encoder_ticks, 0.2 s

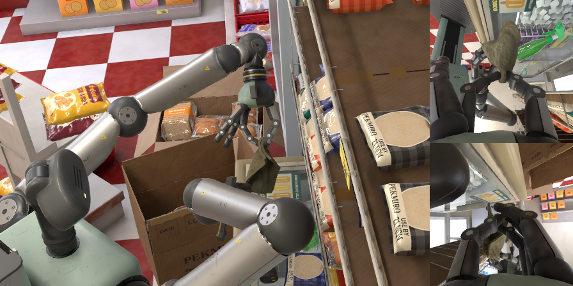R joints -40 145 64 140 -54 -26 81, 522 -58 909, 76 31 -58, -38 93 0, 0, tips 0 -6 145, 23 -3 144, 0 11 150, -23 -3 145. L joints 116 -5 -134 25 -8 111 -30, 618 -35 1012, -48 -47 -74, 62 -78 10, 4, tips 0 14 146, 23 -90 139, 0 -7 144, -23 -104 128. Torso joints 478. Camera -379 -1018 2109, 52 60 -61, 69 -71 -11
1587,3702,2776,3642,1434,1757,2974,0,0,-6,145,23,-3,144,0,11,150,-23,-3,145,3372,1994,519,2336,1955,3307,1707,4,0,14,146,23,-90,139,0,-7,144,-23,-104,128,478

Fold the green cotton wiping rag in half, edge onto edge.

1587,3702,2776,3642,1434,1757,2974,0,0,4,140,23,-4,144,0,-4,144,-23,-2,145,3372,1994,519,2336,1955,3307,1707,0,0,11,145,23,-90,139,0,-1,141,-23,-104,128,478
